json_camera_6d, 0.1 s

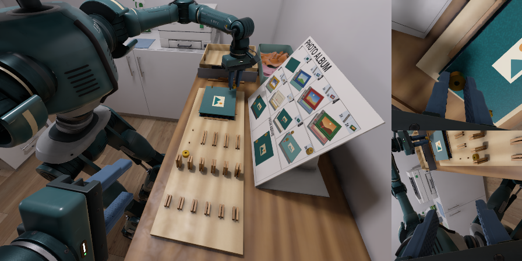R -113 82 278, 18 -29 94, -7 95 31, 51. L 160 -194 746, 2 71 71, -95 23 -21, 20. Base. Camera 1316, -2 -71 -71
{"right": {"position": [-0.113, 0.082, 0.278], "rotation": [0.980, 0.124, -0.154, -0.072, 0.949, 0.306], "gripper": 0.051}, "left": {"position": [0.160, -0.194, 0.746], "rotation": [0.309, 0.668, -0.677, -0.951, 0.230, -0.206], "gripper": 0.020}, "base": [0.000, 0.000, 0.000]}

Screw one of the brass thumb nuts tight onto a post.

{"right": {"position": [-0.113, 0.082, 0.278], "rotation": [0.980, 0.124, -0.154, -0.072, 0.949, 0.306], "gripper": 0.051}, "left": {"position": [0.157, -0.199, 0.751], "rotation": [0.308, 0.668, -0.678, -0.951, 0.230, -0.206], "gripper": 0.000}, "base": [0.000, 0.000, 0.000]}
